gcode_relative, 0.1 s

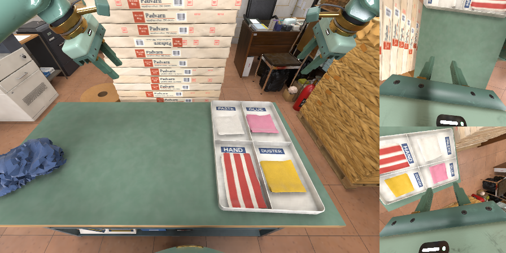R 601 -369 1240, 38 8 -92, 93 -3 38, 50. L 543 218 1251, 30 -31 -90, -95 1 -32, 40. Base. Head 0 48. Camera 115 0 1472, 67 0 -74, 0 -100 0

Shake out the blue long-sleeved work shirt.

M100 (base) 0.0 1.7 0.0
